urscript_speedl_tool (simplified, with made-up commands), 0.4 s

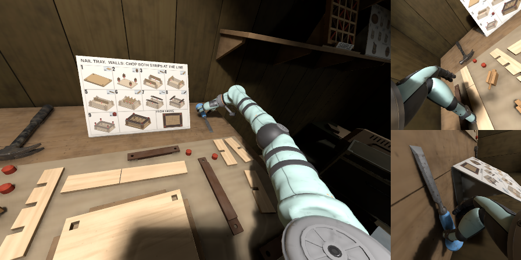R 102 365 670, -17 79 59, -96 0 -27, 40, tips 13 13 105, 18 65 105, 4 65 105. L -437 212 14, 0 100 0, 56 0 -83, 81, tips 13 10 103, 18 -89 104, 3 -90 105. Base. Head -35 25. Camera 400, 8 59 80, 99 -14 0

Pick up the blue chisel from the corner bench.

right: speedl(in_tool([0.024, -0.001, 0.027, 0.00, 0.00, 0.00]), a=5)
right: rq_move(127)
right: set_thumb([0.000, 0.000, 0.000])
right: set_index([0.000, 0.000, 0.000])
right: set_middle([0.000, 0.000, 0.000])
left: speedl(in_tool([0.000, 0.000, 0.000, 0.00, 0.00, 0.00]), a=5)
left: rq_move(0)
left: set_thumb([0.000, 0.000, 0.000])
left: set_index([0.000, 0.000, 0.000])
left: set_middle([0.000, 0.000, 0.000])
set_base([0.000, 0.000, 0.000])
set_head([0.00, 0.00])
